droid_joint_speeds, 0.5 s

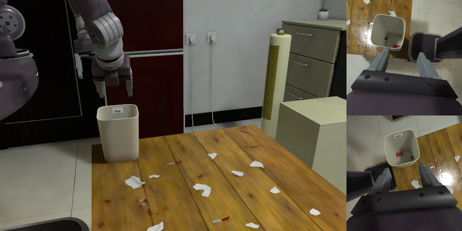R joints -3 6 44 107 68 37 40, 374 -45 843, 7 56 -82, 99 -13 0, 70. L joints 23 1 44 115 47 47 21, 309 167 852, 1 -58 -82, -100 6 -6, 70. Torso joints 605. Camera 336 -875 1092, 23 90 -37, 97 -25 -2

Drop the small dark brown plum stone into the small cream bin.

done
